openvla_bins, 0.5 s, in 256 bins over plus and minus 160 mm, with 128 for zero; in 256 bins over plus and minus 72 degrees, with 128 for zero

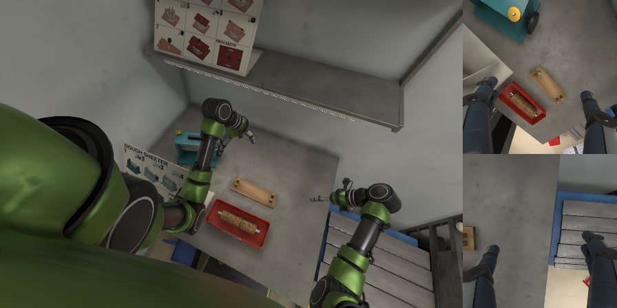R 427 214 819, 8 40 91, 96 22 -17, 126, tips 0 -75 146, 12 74 147, -12 74 147. L 22 -36 801, 0 54 84, 95 -26 17, 126, tips 0 75 146, 12 -74 147, -12 -74 147. Base. Head 26 57. Camera 1808, 0 -54 -84

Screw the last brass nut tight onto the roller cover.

done
